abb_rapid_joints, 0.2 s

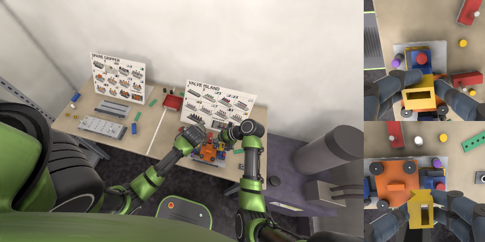R joints -8 2 103 41 -99 103, 464 -98 180, 0 0 -100, 5 -100 0, 12, tips 0 -15 144, 12 14 145, -12 13 146. L joints -29 -6 108 -15 -62 -157, 458 39 165, 4 -2 -100, 99 -15 4, 18, tips 0 17 144, 12 -11 145, -12 -25 146. Torso joints 844. Base. Head 16 59. Camera 99 19 974, 49 14 -86, 28 -96 0
T_ROB_R: MoveAbsJ [-7.6,1.8,103.2,40.6,-98.7,103.1], vmax, fine, tool0;
T_ROB_R: g_MoveTo 12.1;
T_ROB_R: Set_thumb [0.0,-15.5,144.2];
T_ROB_R: Set_index [11.5,14.5,145.3];
T_ROB_R: Set_middle [-11.5,12.9,145.9];
T_ROB_L: MoveAbsJ [-29.3,-6.0,108.4,-15.1,-62.5,-156.9], vmax, fine, tool0;
T_ROB_L: g_MoveTo 17.5;
T_ROB_L: Set_thumb [0.0,16.9,144.1];
T_ROB_L: Set_index [11.5,-10.8,144.9];
T_ROB_L: Set_middle [-11.5,-24.6,146.3];
Set_torso [843.6];
Set_base [0.0,0.0,0.0];
Set_head [16.1,58.9];

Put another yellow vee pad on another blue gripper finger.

T_ROB_R: MoveAbsJ [-7.5,1.7,103.3,40.6,-98.7,103.1], vmax, fine, tool0;
T_ROB_R: g_MoveTo 0.0;
T_ROB_R: Set_thumb [0.0,10.2,131.8];
T_ROB_R: Set_index [11.5,-8.6,133.8];
T_ROB_R: Set_middle [-11.5,-13.8,131.2];
T_ROB_L: MoveAbsJ [-29.1,-4.6,106.5,-13.0,-63.2,-159.5], vmax, fine, tool0;
T_ROB_L: g_MoveTo 2.6;
T_ROB_L: Set_thumb [0.0,-8.1,132.0];
T_ROB_L: Set_index [11.5,-9.5,144.5];
T_ROB_L: Set_middle [-11.5,14.3,125.3];
Set_base [0.1,0.2,0.0];
